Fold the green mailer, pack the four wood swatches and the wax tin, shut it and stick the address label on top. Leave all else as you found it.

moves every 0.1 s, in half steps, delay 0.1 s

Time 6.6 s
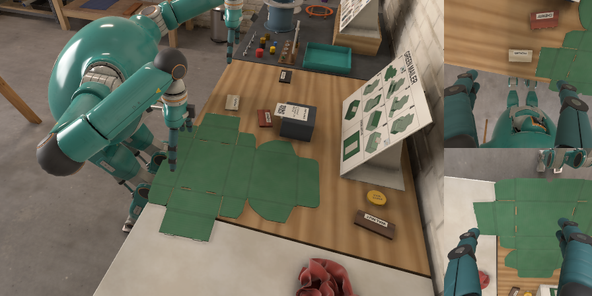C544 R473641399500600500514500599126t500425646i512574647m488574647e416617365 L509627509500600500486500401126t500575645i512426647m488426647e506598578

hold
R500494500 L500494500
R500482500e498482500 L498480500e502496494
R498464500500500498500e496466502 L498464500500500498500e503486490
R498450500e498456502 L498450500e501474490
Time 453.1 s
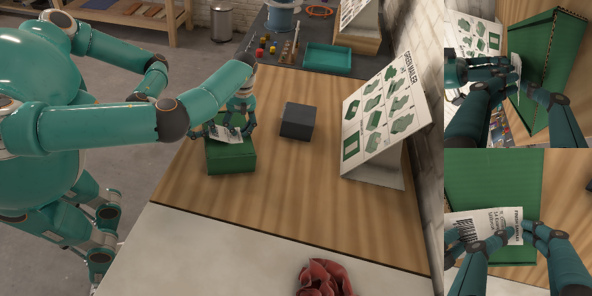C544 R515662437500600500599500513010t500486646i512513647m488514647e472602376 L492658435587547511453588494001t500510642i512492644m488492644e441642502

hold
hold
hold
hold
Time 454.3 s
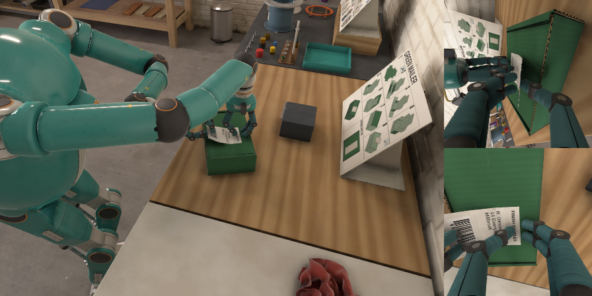C544 R515662437500600500599500513011t500486646i512514647m488513647e472602376 L492658435587547511453588494004t500512642i512491644m488491644e441642502

R498488500i500499500m500501500 L504502500t500498500i500502500m500502500
R498484500i500498500m500500499 Lt500493498i500505498m500505498
R500488500 L500500500
L500502500t500495499i500504499m500504499
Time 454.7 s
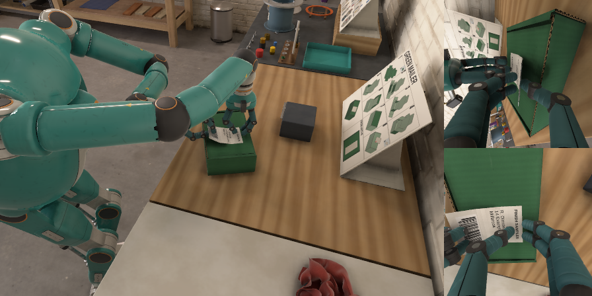C544 R515659437500600500599500513011t500486646i512514647m488513647e472601376 L492658435587547512453588494001t500510643i512492644m488492644e441642502

L502504500i500503500m500503500
L504502500t500497499i500503500m500503500e504494502
L508502501t500496499i500504499m500504499
L512502501i500504499m500504499
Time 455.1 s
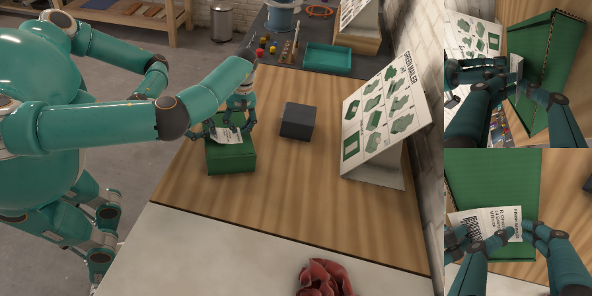C544 R515659437500600500599500513010t500486646i512513647m488513647e472601376 L493659435588547511453588494000t500509643i512494645m488494645e441642502

L512502503
L512502503t500495498i500505498
L510500503m500505498
L504500500i500505498
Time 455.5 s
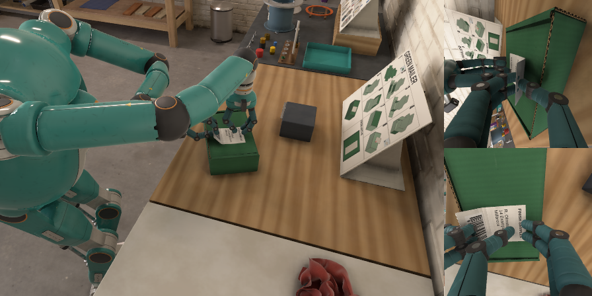C544 R515659437500600500599500513010t500486646i512513647m488513647e472601376 L495659435587547512453588494000t500508643i512494645m488494645e441641502

hold
hold
hold
R501500490
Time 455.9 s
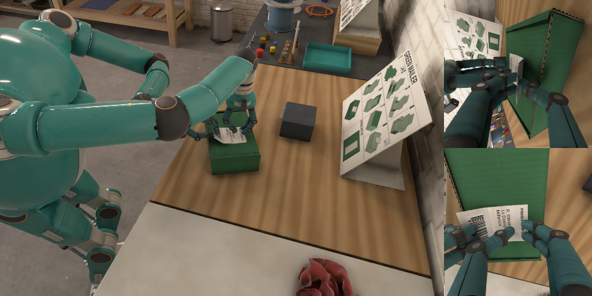C544 R515659437500600500599500513010t500486646i512513647m488513647e472601376 L495659435587547512453588494000t500508643i512494645m488495645e441641502

R501502478
R506502468
R509500462500498500500
R511500461
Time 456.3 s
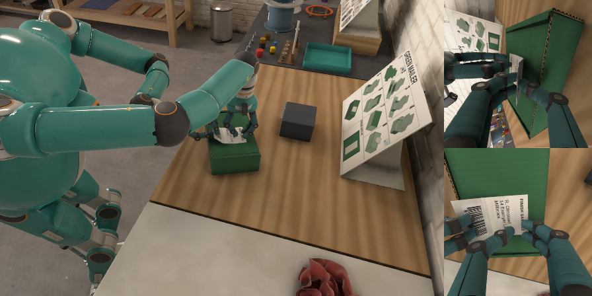C544 R516659432500600500599500513010t500486646i512513647m488513647e473601372 L495659435587547512453588494000t500508643i512494645m488495645e441641502

R511502459
R509504460
R504508466e500496470 L502500500
R503512478
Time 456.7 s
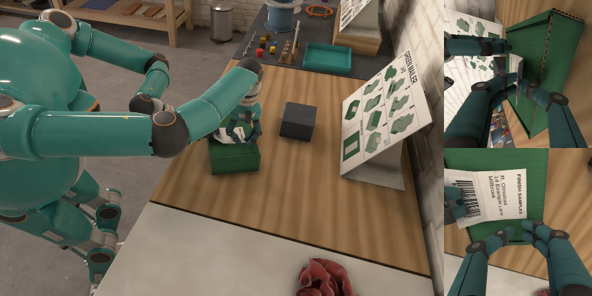C544 R518660424500600500599500514010t500486646i512513647m488513647e473601365 L495659435587547511453588494000t500508643i512494645m488495645e441641502

R503514490
R502514498
R502508500
R500506500
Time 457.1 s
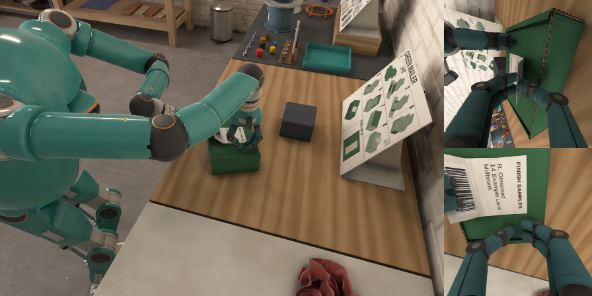C544 R518662422500600500599500514010t500486646i512512646m488513646e473602362 L495659435587547511453588494000t500508643i512494645m488495645e441641502

hold
hold
L502496500t500492496i500507497m500507497
L504490500t500491496i500508497
